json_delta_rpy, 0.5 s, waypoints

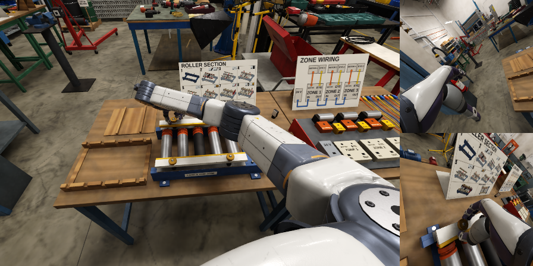R 699 -200 132, 0 -1 -100, 35 -94 1, 33, tips 15 20 125, 22 64 123, 6 73 125, -10 40 66, -21 39 59. L 443 394 484, 42 0 -91, -91 0 -42, 96, tips 15 12 123, 21 -106 124, 4 -106 125, -13 -107 122, -28 -104 102. Base. Camera 124 -38 657, 61 -31 -73, -45 -89 0

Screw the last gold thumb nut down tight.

{"right": {"position": {"x": -2.9, "y": 3.6, "z": 1.9}, "rotation": {"roll": 0.0, "pitch": 0.0, "yaw": 1.0}, "grip": 0.33, "thumb": {"thumb_x": -0.1, "thumb_y": 0.0, "thumb_z": -0.6}, "index": {"index_x": 0.3, "index_y": -2.8, "index_z": -1.0}, "middle": {"middle_x": 0.1, "middle_y": 0.3, "middle_z": 0.0}, "ring": {"ring_x": 0.0, "ring_y": 0.0, "ring_z": 0.1}, "little": {"little_x": 0.4, "little_y": -0.1, "little_z": -0.7}}, "left": {"position": {"x": -2.2, "y": 1.3, "z": 0.4}, "rotation": {"roll": -0.1, "pitch": -0.1, "yaw": 0.0}}}
